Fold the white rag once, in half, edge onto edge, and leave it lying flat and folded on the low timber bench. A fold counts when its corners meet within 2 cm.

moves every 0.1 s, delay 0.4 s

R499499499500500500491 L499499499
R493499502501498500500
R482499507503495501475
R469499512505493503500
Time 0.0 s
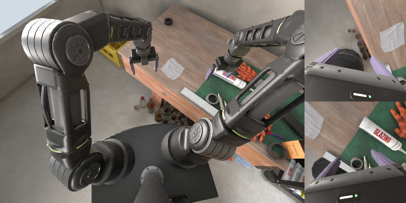C567 R590670356500600500599500516110e576547294 L490665364500600500599500516110e455554300

R458500516506490504475
R453501518507489503500
R452502518507489503478
R452502518507489504500
R452503518507489505477
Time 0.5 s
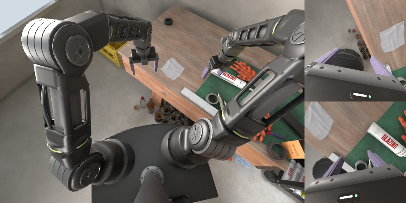C567 R578671362496600506596502527077e574546294 L490665364500600500599500516110e455554300

R452504518508489504500
R452506518508488504488
R453507518508488504500
R454509518508487505500
R458511516508487505500
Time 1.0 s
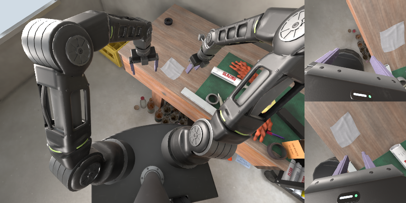C567 R552673373487598517588503547038e571548300 L490665364500600500599500516110e455554300

R465512513508488504500
R474510509507491504500
R483507506506493503500
R491504503504496502500
R497501501
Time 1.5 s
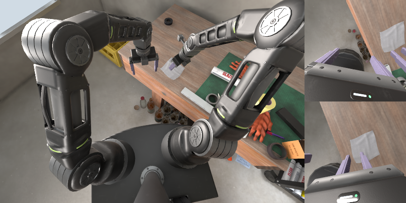C567 R528679382474593526574501567034e568554310 L490665364500600500599500516110e455554299

hold
R500499499500500500500
hold
R500504499
R500512498
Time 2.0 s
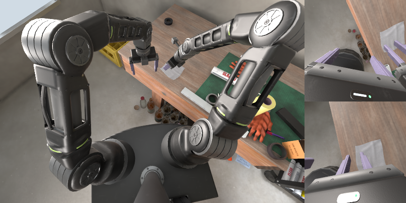C567 R523681384470591530569500572034e570557313 L490665364500600500599500516110e455554299

R500520497
R499525497
R499524498
R500517498500501500500
R500509498
hold
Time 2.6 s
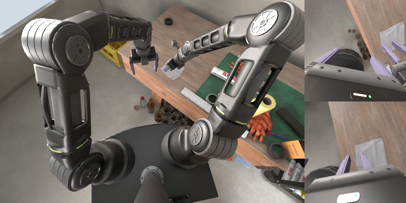C567 R523688383469591529569500572034e569561318 L490665364500600500599500516110e455554299

hold
hold
hold
hold
R499498499
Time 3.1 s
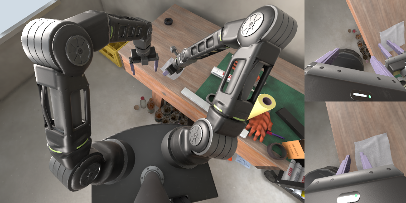C567 R523695383470591529570500572034e569564320 L490665364500600500599500516110e455554299

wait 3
R499503499
R499509500
R499511500
R500511500
R500507501
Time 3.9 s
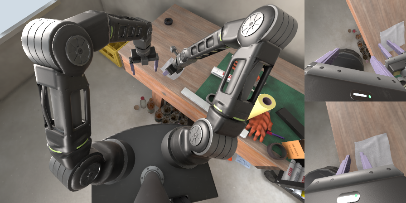C567 R523695383470591529570500572034e568564321 L490665364500600500599500516110e455554299

hold
hold
R500501499
hold
hold
